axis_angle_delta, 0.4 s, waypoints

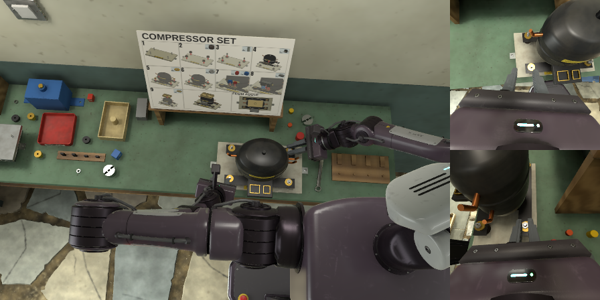R 432 71 59, -5 74 -67, 100 7 1, 12. L 291 305 130, 56 -10 -82, -17 -98 0, 32. Base. Camera -15 275 1339, 32 2 -95, 5 -100 0

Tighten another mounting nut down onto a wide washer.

right position: 0.0 0.1 0.0; rotation: 0.03 0.00 -1.00 17.1; gripper: 0.0
left position: 0.0 0.0 0.0
base: 0.0 0.0 0.0
